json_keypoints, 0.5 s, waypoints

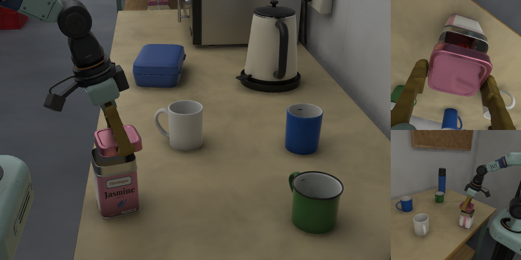R 124 -252 150, 7 -24 -97, 97 26 0, 80. Camera -677 -317 570, 88 -8 -46, -9 -100 0
{"arm": {"points": [116.4, -223.2, 266.1, 75.8, -265.3, 149.9, 172.8, -239.2, 149.9]}}

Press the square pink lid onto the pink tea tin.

{"arm": {"points": [114.0, -214.0, 262.5, 79.0, -252.9, 146.0, 163.7, -230.1, 145.9]}}
